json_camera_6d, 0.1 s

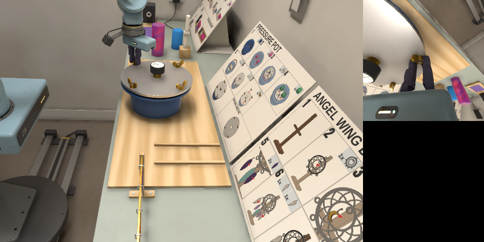R -160 -205 927, -8 79 60, -84 -39 39, 14. Base. Camera 549, 8 -79 -60
{"arm": {"position": [-0.160, -0.205, 0.927], "rotation": [-0.544, 0.472, -0.694, -0.835, -0.387, 0.391], "gripper": 0.014}, "base": [0.000, 0.000, 0.000]}

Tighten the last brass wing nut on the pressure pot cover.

{"arm": {"position": [-0.159, -0.205, 0.929], "rotation": [-0.669, 0.405, -0.623, -0.738, -0.457, 0.496], "gripper": 0.000}, "base": [0.000, 0.000, 0.000]}
